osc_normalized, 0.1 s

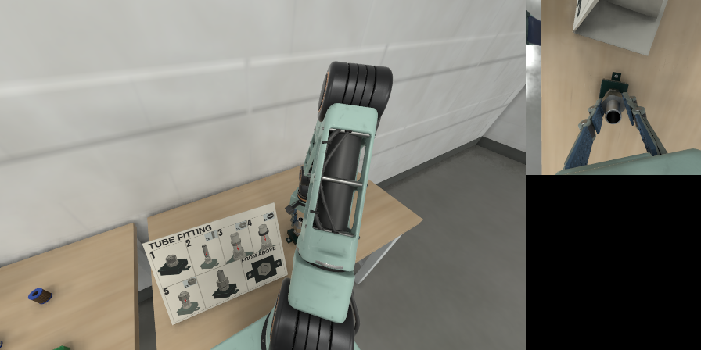R 355 -257 86, 1 0 -100, 90 44 1, 40. Base. Camera -5 97 788, 67 -34 -66, -45 -89 0

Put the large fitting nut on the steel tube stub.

[0.001, 0.000, -0.007, 0.000, 0.000, 0.000, 0.50, 0.000, 0.000, 0.000]
